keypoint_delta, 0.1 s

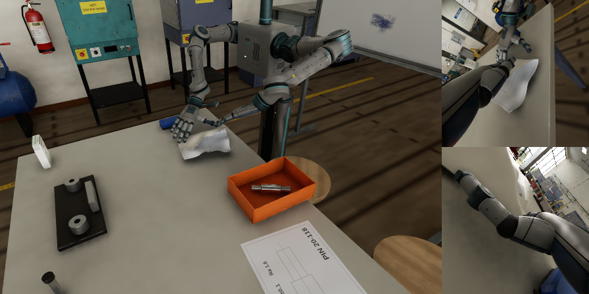R -152 636 954, -23 96 -18, -19 -23 -95, 93, tips 121 27 39, 24 131 102, 4 139 108, -18 142 92, -39 120 81. L 67 545 836, -9 98 -18, 92 1 -38, 27, tips 55 -104 74, 27 -141 91, 5 -151 96, -18 -142 92, -39 -120 81. Camera 1492, -1 59 81, 100 2 0

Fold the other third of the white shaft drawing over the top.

R500504499500498500501503508i501497503m500498501r500499500l500500500 L503498510506498496506501496t501500500i500500500m500500500r501500501l500501501
